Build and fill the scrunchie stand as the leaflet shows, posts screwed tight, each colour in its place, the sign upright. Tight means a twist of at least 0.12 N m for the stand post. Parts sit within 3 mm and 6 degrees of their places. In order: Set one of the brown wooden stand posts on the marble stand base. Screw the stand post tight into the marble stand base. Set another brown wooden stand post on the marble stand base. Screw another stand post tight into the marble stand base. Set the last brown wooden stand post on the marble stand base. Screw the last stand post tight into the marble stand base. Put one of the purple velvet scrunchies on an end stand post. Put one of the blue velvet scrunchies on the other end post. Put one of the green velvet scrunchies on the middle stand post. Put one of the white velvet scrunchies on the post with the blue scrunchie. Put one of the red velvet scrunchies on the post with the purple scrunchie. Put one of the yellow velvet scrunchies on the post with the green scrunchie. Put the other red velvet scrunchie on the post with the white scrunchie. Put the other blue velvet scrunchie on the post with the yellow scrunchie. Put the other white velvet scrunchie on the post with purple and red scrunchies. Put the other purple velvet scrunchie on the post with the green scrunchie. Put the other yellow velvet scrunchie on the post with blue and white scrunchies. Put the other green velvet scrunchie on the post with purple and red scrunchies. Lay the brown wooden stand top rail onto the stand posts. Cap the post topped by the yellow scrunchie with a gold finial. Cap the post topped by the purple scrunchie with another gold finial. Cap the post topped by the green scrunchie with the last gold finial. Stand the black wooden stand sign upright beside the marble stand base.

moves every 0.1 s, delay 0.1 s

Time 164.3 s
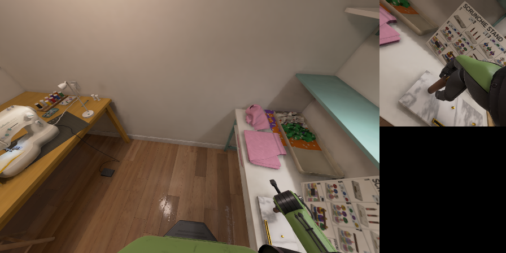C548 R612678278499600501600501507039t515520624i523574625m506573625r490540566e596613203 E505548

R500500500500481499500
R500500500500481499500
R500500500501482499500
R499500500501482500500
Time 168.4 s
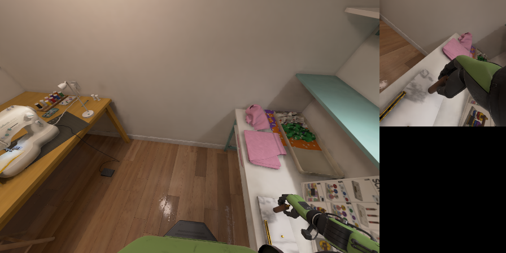C548 R612677278499600500500500600018t516531624i524564625m506563625r490540559e622573208 E505548

R500499500499507500500t501508498i499494499
R499500500499512500500t501511497i499493498m500495498
R499500500499516500500t501512497i499492498m500494498r500501499
R499500500499518500500t502513497i499491498m500493498
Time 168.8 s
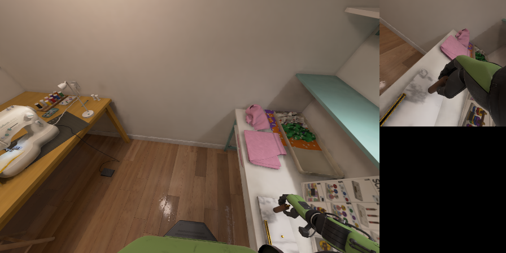C548 R612677278499600499513501599017t515531623i524564625m506563625r490541557e621575206 E505548

R500500500500518500500t502512497i499492498r500501499
R500500500501518499500t502513496i498491497m499493497r500501499
R500501499501518499500i498492498
R499501499501518500500
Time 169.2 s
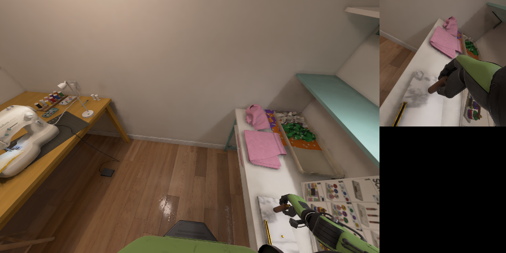C548 R612677278499600499539501592016t515531624i524563625m506562625r490543556e618580202 E505548

R500501499501518500500t502510497i499494498m500496498
R500501499501518499500t502511497i499493498
R500501499501518499500t502510498
R500501500501518499500t502510497
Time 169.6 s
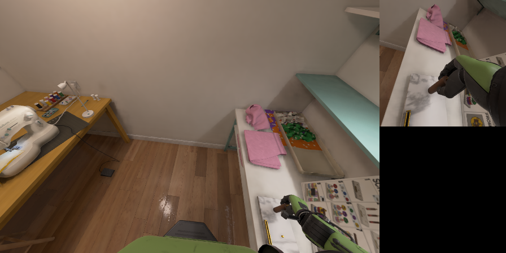C548 R612677278500600501562500579017t515531624i524563625m506563624r490543556e613588198 E505548

R500501500500517500500t502511497m500495498
R500501500500518500500t502510497
R500501500500517500500
R500501500499514500500
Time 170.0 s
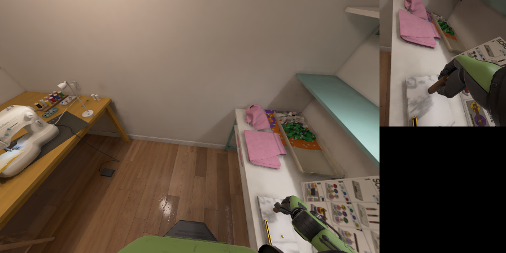C548 R612677278500600501580499560017t515532624i524563625m506563624r490543556e607597197 E505548

R500501500499509500500
R500501500500505500500
hold
hold
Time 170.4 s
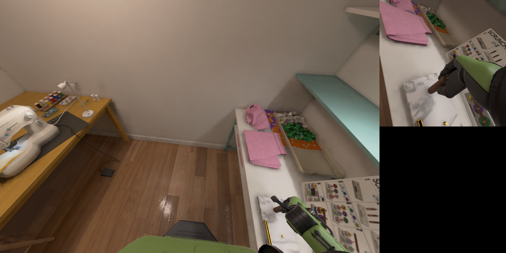C548 R612677278500600501587499550017t515532624i524564625m506563624r490543556e605600197 E505548

R500501500499503500500
R500501500499507500500
R500500500500512501500
R500500500500515501500
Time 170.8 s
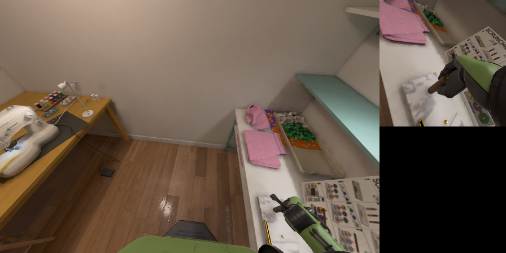C548 R612677278500600501590499543017t515532624i524564625m506563624r490543556e603604198 E505548

R500501500499517501500
R500501500499518501500
R500500500500518501500
R500500500500518501500
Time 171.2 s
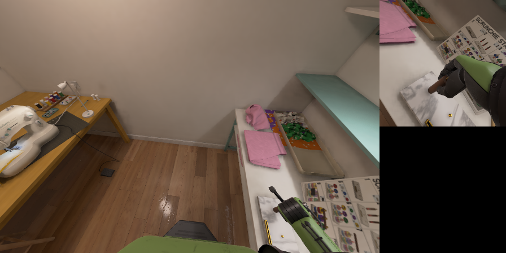C548 R612677278500600501598500519017t515532624i524564625m506563624r490543556e598611201 E505548

R500500500500518501500
R500500499499518500500
R501501499499518500500
R500501500500518500500t502508498m500496499
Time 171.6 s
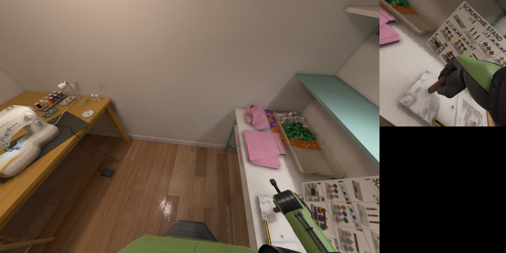C548 R612677278499600501600501493017t516531624i524564625m506562624r490543556e593617207 E505548

R500501499500518500500t502509498
R500501499500518500500t502510497i498492497
R500501499499518499500
R500501499499517499500
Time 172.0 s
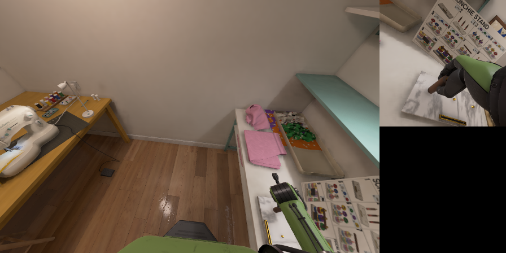C548 R612677278500600501594500467017t516531624i524563625m506562625r490543556e590621213 E505548

R500500499499514499500
R500500499500510499500t501512497i498491497m500495498
Ri498490497
hold
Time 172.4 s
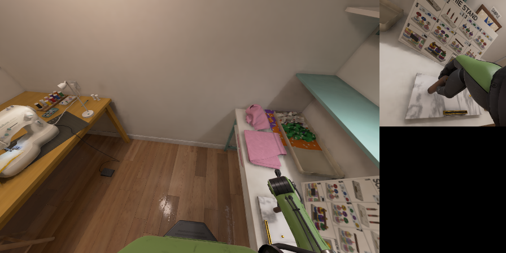C548 R612677278501600501587499450017t516531624i524564625m506562625r490543556e588623216 E505548

Rt501513496
hold
Rt501509498i499493498m500496499
Rt500503499i500498499m500499499
Rt500499500i500501500m500501500
Rt500498500i500502500m500502500
Rt500497500i500503500m500504500
Rt500496500i500504500m500505500
Rt499491500i500508500m500509500r500498504
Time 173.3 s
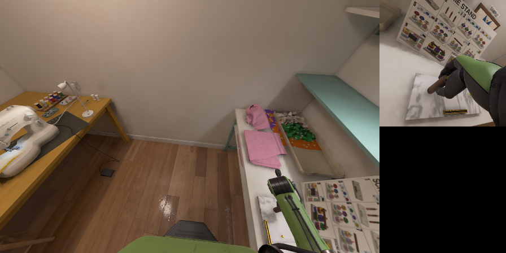C548 R612677278501600500587499450024t516528624i524567625m506566624r490543556e588623216 E505548

Ri500506500r500497506
Rr500498508
hold
Rr500500504
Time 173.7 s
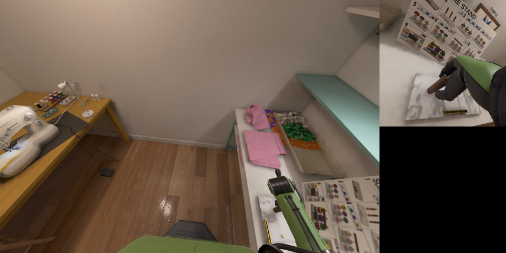C548 R612677278502600500587499450038t515520624i524573625m506573625r490540563e588623216 E505548

Rm500501500
Rr500500502
R500500500500497501500
R500500500500493501500
R500500499500487501500
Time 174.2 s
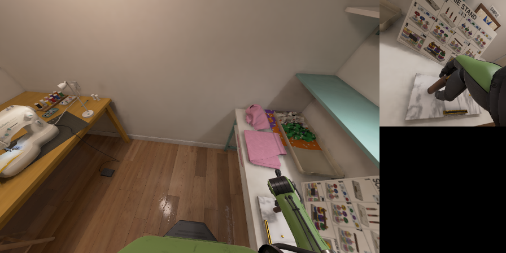C548 R612677278501600500588499453039t515520624i524573625m506574625r490540566e589623215 E505548

R500500500500483501500
R500500500500481501500
R500500500501481501500
R500500500501481501500
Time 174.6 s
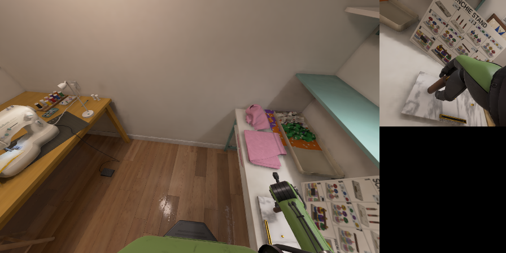C548 R612677278499600500597501476039t515520624i524573625m506574625r490540566e592619209 E505548

R500499500500481500500
R500500500500481500500
R500500501500481500500
R499500500500481500500
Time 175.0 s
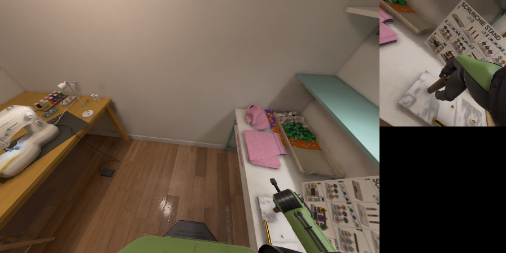C548 R612677278499600500600501504039t515520624i524573625m506574625r490540566e596613203 E505548

R499500500500481500500
R500500500501482500500
R500500500501482500500
R500500500500481500500
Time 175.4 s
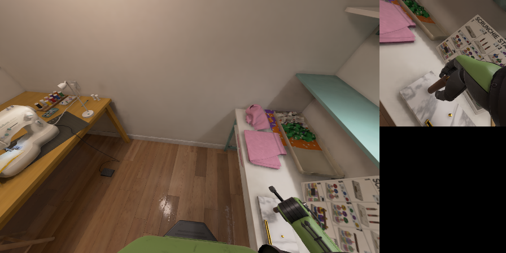C548 R612677278500600501595500531039t515520624i524573625m506574625r490540566e601606199 E505548

R500500500500481500500
R499500500500481500500
R499500500500481500500
R500500500500481500500
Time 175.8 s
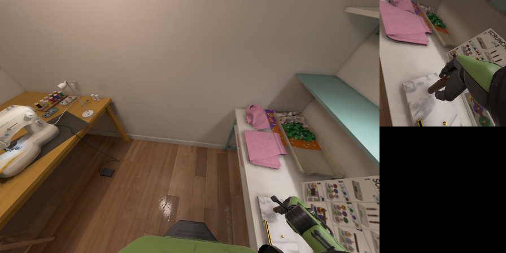C548 R612677278501600501582499557039t515520624i524573625m506574625r490540566e607597197 E505548

R501500500500481501500
R501500500500482501500
R500500500499482501500
R500500499499481500500
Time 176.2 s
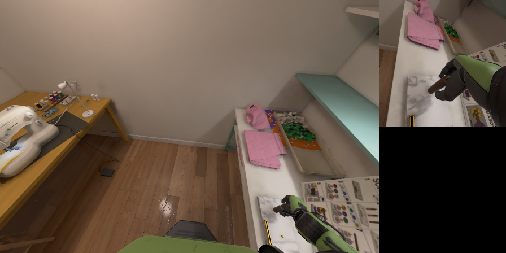C548 R612677278500600501564500577039t515520624i524573625m506574625r490540566e614587199 E505548

R500499500499481501500
R501499500499481501500
R501499500499481500500
R500499500499481500500
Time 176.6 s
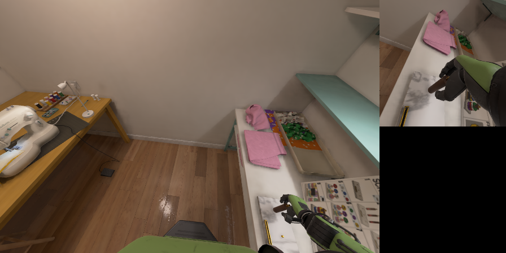C548 R612677278499600499539502592039t515520624i524573625m506574625r490540566e619578203 E505548

R500499500500481500500
R500499500501481501500
R500499500501482501500
R500500500501486500500
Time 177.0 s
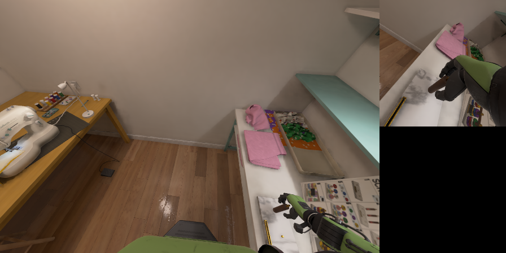C548 R612677278499600499512501599039t515520624i524573625m506574625r490540566e622574207 E505548

R500500500501491500500
R500500500500495500500
hold
R500500500500500500500
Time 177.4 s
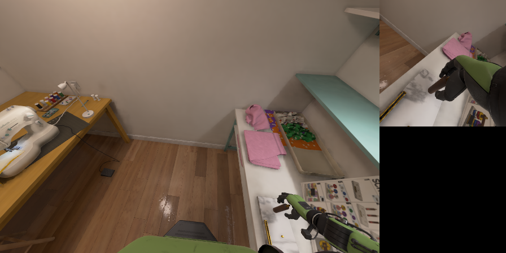C548 R612677278499600499500501600039t515520624i524573625m506574625r490540566e622573208 E505548

hold
Rt500504500i500497500m500497500
Rt500511500i500489500m500489500
Rt500508501i500492501m500492501
Rt500510498i499496499m500496499r500500499
